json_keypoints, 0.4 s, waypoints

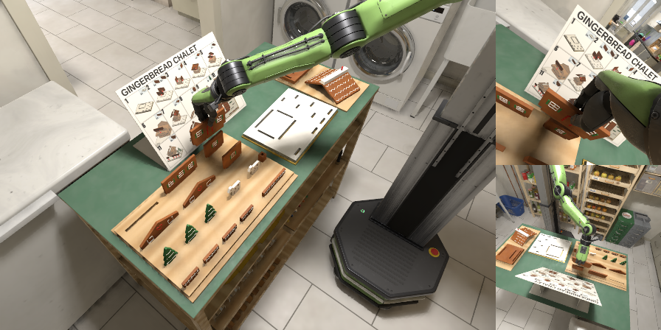R 470 -667 171, 0 0 -100, 1 -100 0, 2, tips 15 35 124, 21 53 125, 4 52 125, -13 51 121. Base. Camera 939 -131 836, -48 -39 -78, -62 78 -1
{"arm": {"points": [470.7, -667.0, 291.2, 470.1, -656.3, 171.2, 470.4, -678.5, 171.3], "thumb": [14.6, 35.4, 123.9], "index": [21.4, 52.9, 125.2], "middle": [3.6, 52.4, 125.2], "ring": [-13.0, 51.3, 121.5]}, "base": [0.0, 0.0, 0.000]}

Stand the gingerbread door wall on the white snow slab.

{"arm": {"points": [471.3, -667.1, 290.7, 471.2, -657.3, 170.7, 471.4, -677.3, 170.7], "thumb": [13.5, 56.6, 116.3], "index": [20.0, 39.3, 119.0], "middle": [4.2, 48.4, 122.6], "ring": [-12.0, 47.8, 120.0]}, "base": [-119.1, 0.0, -0.001]}
